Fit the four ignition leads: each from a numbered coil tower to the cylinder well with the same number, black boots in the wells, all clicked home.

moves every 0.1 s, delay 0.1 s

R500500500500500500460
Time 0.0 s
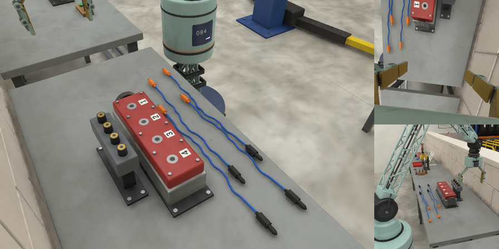C544 R396616486500600500415500447176e453464564

R506501495499503500460
R516503486498508500460
R526505478498512500460
R531507473497515499460
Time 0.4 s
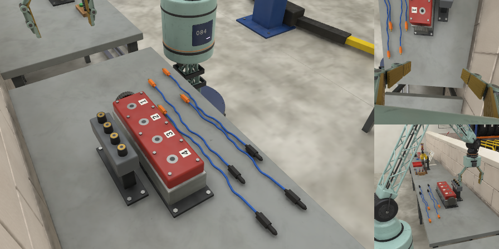C544 R400617482500600499411499454153e454464563

R534509471496517499460
R535509471495518498460
R536509471494518497460
R536508471494517497460
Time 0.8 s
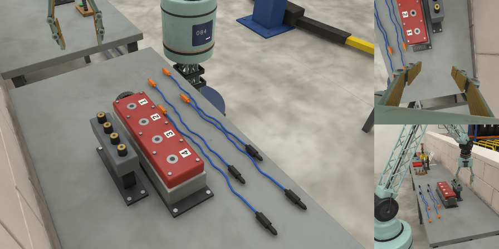C544 R415621469500600494402499479096e460465557

R536508471495517496460
R535510472495517496465
R533511472495517495500
R533510471494518494500
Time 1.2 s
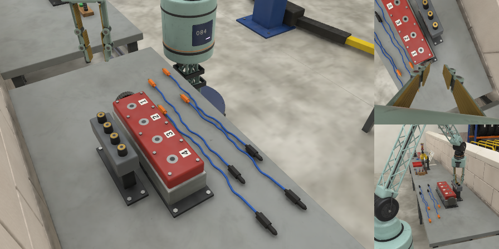C544 R431625457502599488400502506040e466466552

R533510470494518494500
R534511471495517494500
R535511471495517494500
R534510473495517493500
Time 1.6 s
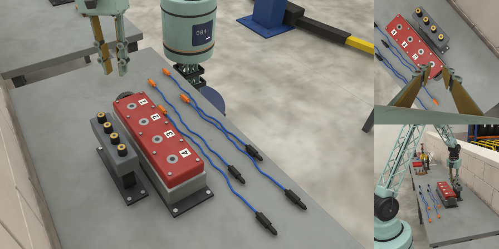C544 R445630444504598481406510532039e471469545

R533508475495517492500
R531507474495516492500
R531509474496516492500
R533509474496517491500
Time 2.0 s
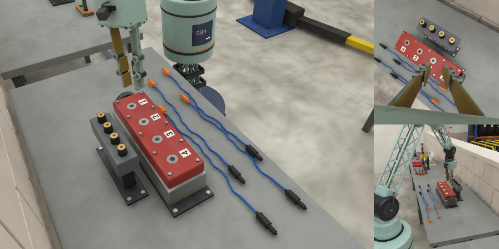C544 R460633432508596475419521554039e477472539

R533509472496517491500
R533507472496516491500
R533508471496516491500
R533508471496516490500
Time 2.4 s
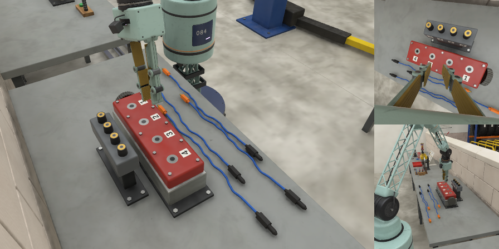C544 R474637421512594469438532572039e482476533

R532507471496515490500
R532507472497515489500
R532507473497516489500
R531506473497515489500
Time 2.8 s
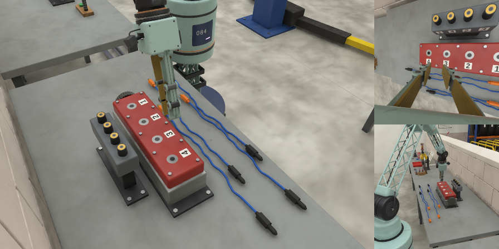C544 R489641409517591463463541583039e487482526

R531506474497515488500
R532507474498515488500
R533507473498515488500
R532506473498514488500
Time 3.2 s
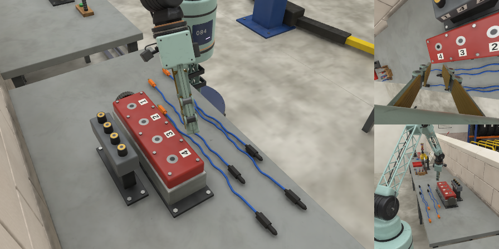C544 R503644398522588457490545589039e492487519

R531506475498514487500
R530507474498514487500
R530508473499514487500
R531508472499514487500
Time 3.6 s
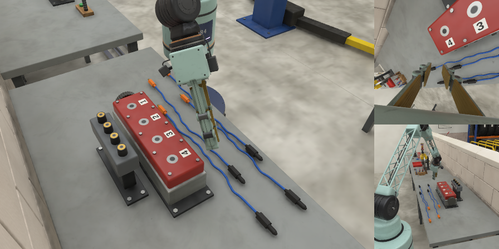C544 R516648387527584452518544588039e498493513

R530507472499514486500
R529508474499513486500
R527508474499513486500
R527511475500513486500
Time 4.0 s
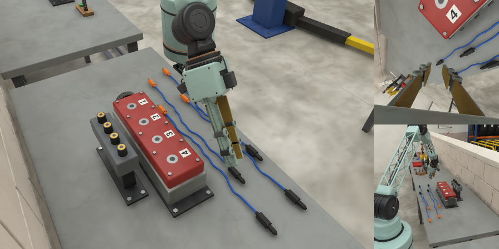C544 R530651376532579447544537582039e503501506

R527514476500513487500
R525518477501513487500
R523522479501513486500
R519526481502513486500
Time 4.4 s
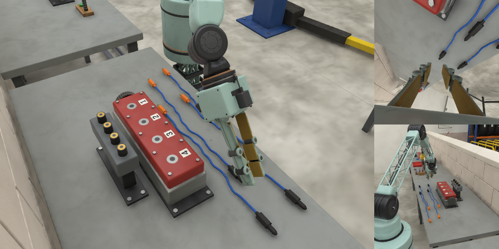C544 R540657367535575444563525573039e508511499

R515528486503513487500
R510529490503513488500
R505528495503512490500
R501527499502508492500
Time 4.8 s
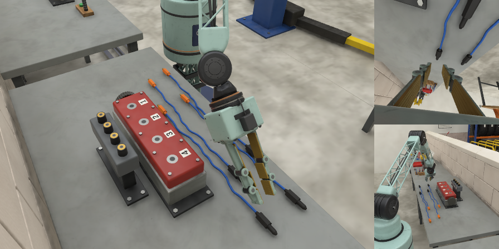C544 R548671361538572441581506558039e512523492

R500518500501504495500
R499508500500502498500
hold
hold
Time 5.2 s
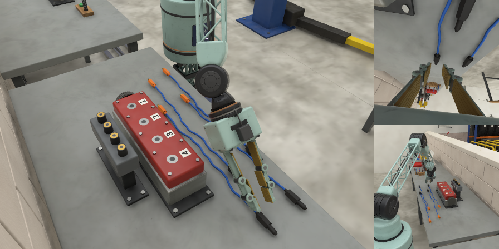C544 R548677361538570440585500553039e512529489

R500502499
R502509497500499500500
R503518494
R503526492500499500500
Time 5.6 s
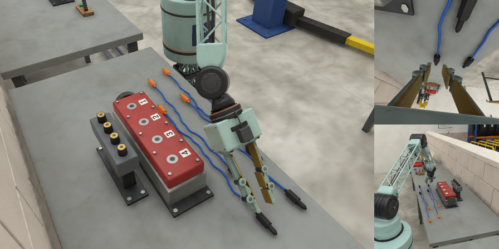C544 R548680360539570440584500554039e512530488

R504526491
R502520492499499500500
R501514494
hold
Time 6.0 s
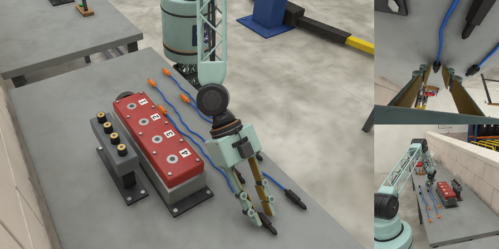C544 R550690357540571441583500556039e512540484

R500502499
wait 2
R500502499500500500490
R500502499500500500490
R500502499500501500490
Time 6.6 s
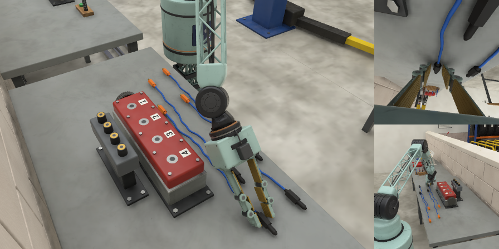C544 R550690357540570441583500556039e512541483

R501502500500500500470
hold
hold
hold
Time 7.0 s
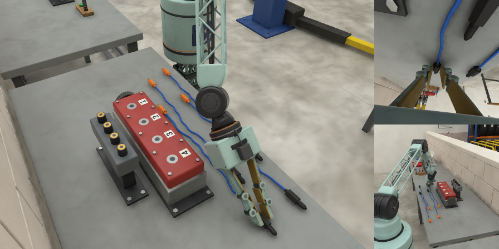C544 R550690356540570441583500556024e512541483

hold
R502490503
R504477506500499502500
R504470508501495506500
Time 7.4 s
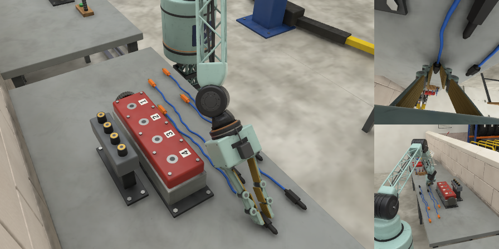C544 R550688357540570440583500556024e512540484

R504472508501490511500
R502473508501487512500
R501471509501486513500
R499473511501487513500
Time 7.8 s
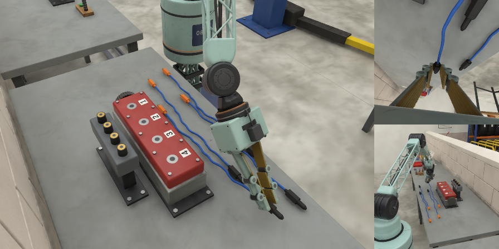C544 R551675361537575446573512567024e514529489

R499474512501488514500
R497473514501488515500
R494474517501488516500
R491475518501489516500
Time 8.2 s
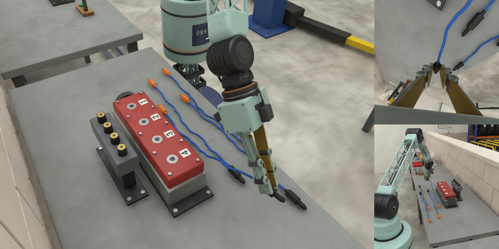C544 R551663366531582452555526579024e516518495

R490477519501490517500
R489479519501491518500
R487480519501491518500
R486484520501491518500
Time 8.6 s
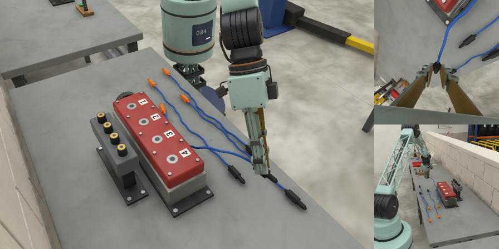C544 R546654374518587455534537586024e520507502

R485487521500491518500
R483490521500492519500
R481492521501492519500
R481493519502492519500
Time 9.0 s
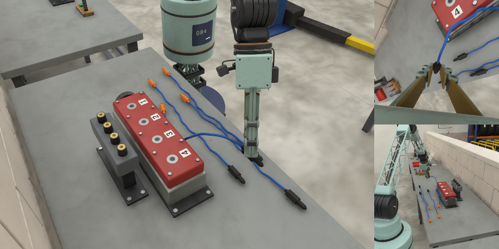C544 R539648383502589455511545589024e523498510

R479493519502492519500
R477493519503492519500
R476494517503492519500
R476496516504492519500
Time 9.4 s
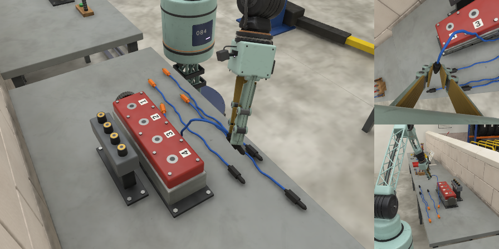C544 R531646390488589456490543590024e526493515

R476497515504493519500
R473496512504493519500
R470496506504493519500
R469498501505494519500
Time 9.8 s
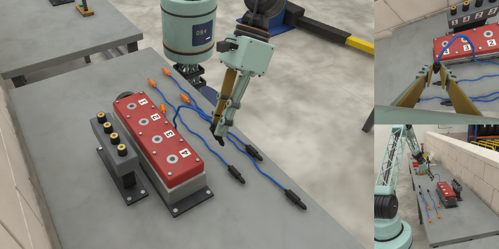C544 R519644397469585457466532589024e528491517

R470500499505494519500
R470501495505494519500
R470503490505495519500
R470504485505496517500
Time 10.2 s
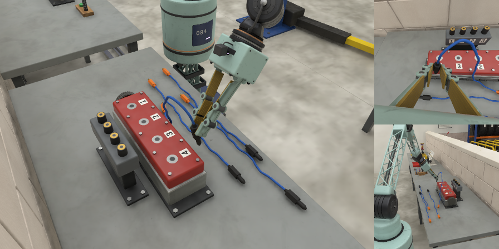C544 R506644396453579460451514586024e529495514

R470505482504497515500
R472505482502498510500
R477505483
R485503489
